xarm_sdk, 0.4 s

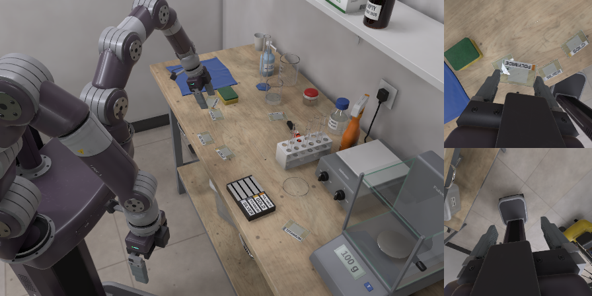R 329 -117 217, 0 0 -100, 0 -100 0, 94. L 185 653 112, 33 8 -94, 0 -100 -9, 74. Base. Camera 636 -547 1004, -23 71 -67, 95 31 0
right.set_servo_cartesian([328.6, -116.9, 217.4, 179.9, 0.1, 0.0])
right.set_gripper_position(850)
left.set_servo_cartesian([184.6, 653.3, 112.2, -174.6, -19.0, -1.6])
left.set_gripper_position(667)
base.move(0.0, 0.0, 0.0)

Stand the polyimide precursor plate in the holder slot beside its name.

right.set_servo_cartesian([329.3, -117.6, 217.1, 180.0, 0.1, 0.0])
left.set_servo_cartesian([221.5, 604.8, 109.5, -163.6, -5.1, -19.6])
left.set_gripper_position(575)
base.move(0.1, 0.0, 0.0)
